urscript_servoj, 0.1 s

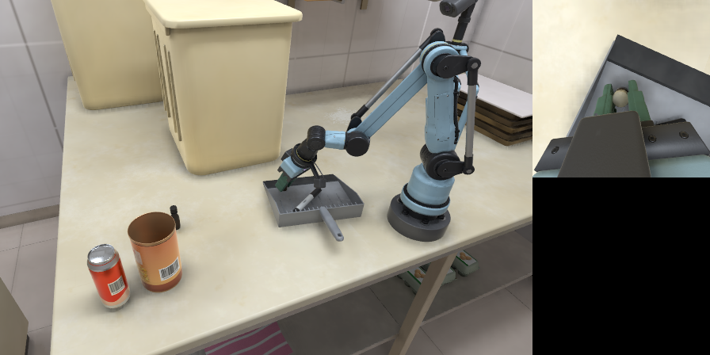R joints -14 18 148 -16 70 39, 385 40 44, 40 -16 -90, -38 -93 0, 22. Camera 148 846 664, 28 -76 -58, -93 -37 4
servoj([-0.2434, 0.3079, 2.5777, -0.2706, 1.2169, 0.6773])
rq_move(195)

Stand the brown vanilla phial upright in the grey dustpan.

servoj([-0.2403, 0.3348, 2.6010, -0.2641, 1.2227, 0.6723])
rq_move(203)
